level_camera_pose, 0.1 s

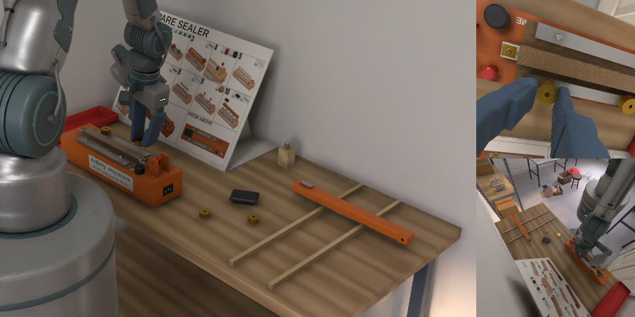R -191 795 1582, -11 99 10, -73 -15 67, 22. Base. Camera 895, 2 47 88, 100 -4 0
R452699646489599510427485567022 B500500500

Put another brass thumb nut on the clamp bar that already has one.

R452699646489599510427485567014
